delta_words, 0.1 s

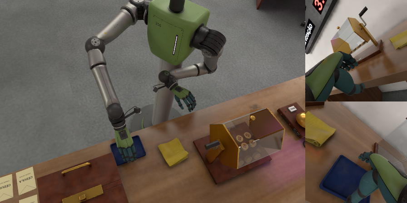R -50 1054 441, 7 100 -1, 39 -4 -92, 96, tips 15 -26 116, 21 118 117, 4 120 117, -13 120 113, -28 115 94. L 260 1049 683, 44 76 -47, -51 64 57, 54, tips 15 -12 124, 21 -81 125, 4 -81 125, -13 -82 122, -28 -84 110. Camera 1094, 5 82 57, 100 -6 0

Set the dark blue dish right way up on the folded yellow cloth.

R left 5 down 11 near 1 tipaway 0t499498498i500501499m500501500r500500500l500502499 L right 0t500500500m500499500r500500500
